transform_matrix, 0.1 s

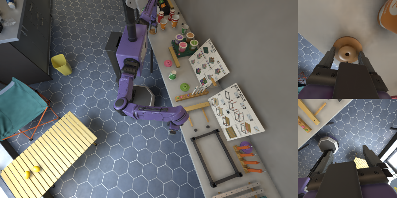R 412 -573 432, 0 0 -100, 0 -100 0, 94. L 101 722 24, 0 0 -100, 92 -38 0, 74. Base. Camera 306 -788 1264, -7 40 -91, 99 17 0
right matrix: 1.000 -0.002 0.000 0.412 -0.002 -1.000 -0.002 -0.573 0.000 0.002 -1.000 0.432; gripper: 0.094
left matrix: 0.383 0.924 0.001 0.101 0.924 -0.383 -0.004 0.722 -0.003 0.003 -1.000 0.024; gripper: 0.074
base: 0.000 0.000 0.000

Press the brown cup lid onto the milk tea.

left matrix: 0.383 0.924 0.005 0.101 0.924 -0.383 -0.001 0.723 0.001 0.005 -1.000 0.024; gripper: 0.047
